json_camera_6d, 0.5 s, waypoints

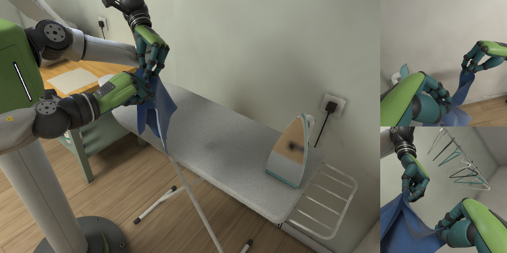R -105 -67 653, 60 22 77, 48 -87 -13, 0, tips 14 43 124, 24 49 125, 6 48 125, -10 43 56, -22 42 51. L -119 -145 751, -15 98 14, -83 -21 52, 0, tips 15 -41 124, 25 -51 124, 5 -52 125, -10 -43 56, -22 -42 51. Camera 1590, 0 -77 -63
{"right": {"position": [-0.105, -0.067, 0.653], "rotation": [-0.640, -0.448, 0.624, 0.484, -0.866, -0.125], "gripper": 0.000, "thumb": [0.014, 0.043, 0.124], "index": [0.024, 0.049, 0.125], "middle": [0.006, 0.048, 0.125], "ring": [-0.010, 0.043, 0.056], "little": [-0.022, 0.042, 0.051]}, "left": {"position": [-0.119, -0.145, 0.751], "rotation": [-0.539, 0.041, -0.841, -0.828, -0.207, 0.521], "gripper": 0.000, "thumb": [0.015, -0.041, 0.124], "index": [0.025, -0.051, 0.124], "middle": [0.005, -0.052, 0.125], "ring": [-0.010, -0.043, 0.056], "little": [-0.022, -0.042, 0.051]}}

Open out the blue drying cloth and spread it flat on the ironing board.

{"right": {"position": [-0.106, -0.100, 0.627], "rotation": [-0.738, -0.108, 0.667, 0.290, -0.942, 0.169], "gripper": 0.000, "thumb": [0.019, 0.074, 0.108], "index": [0.018, 0.032, 0.117], "middle": [0.005, 0.034, 0.116], "ring": [-0.010, 0.043, 0.056], "little": [-0.022, 0.042, 0.051]}, "left": {"position": [-0.107, -0.137, 0.750], "rotation": [-0.489, -0.091, -0.868, -0.833, -0.246, 0.495], "gripper": 0.000, "thumb": [0.019, -0.070, 0.109], "index": [0.021, -0.040, 0.119], "middle": [0.005, -0.039, 0.117], "ring": [-0.010, -0.043, 0.056], "little": [-0.022, -0.042, 0.051]}}
